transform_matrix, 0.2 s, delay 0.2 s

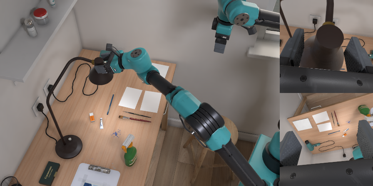R 431 -124 691, 0 0 -100, -17 99 0, 94. L 882 94 538, 91 24 -34, 26 -97 0, 68. Camera 191 852 1551, 35 -53 -77, -86 -51 -3
right matrix: -0.986 -0.168 0.000 0.431 -0.168 0.986 0.000 -0.124 0.000 0.000 -1.000 0.691; gripper: 0.094
left matrix: 0.328 0.257 0.909 0.882 0.088 -0.966 0.242 0.094 0.941 0.001 -0.339 0.538; gripper: 0.068

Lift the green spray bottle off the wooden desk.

left matrix: 0.330 0.256 0.908 0.847 0.089 -0.967 0.241 0.085 0.940 0.001 -0.342 0.550
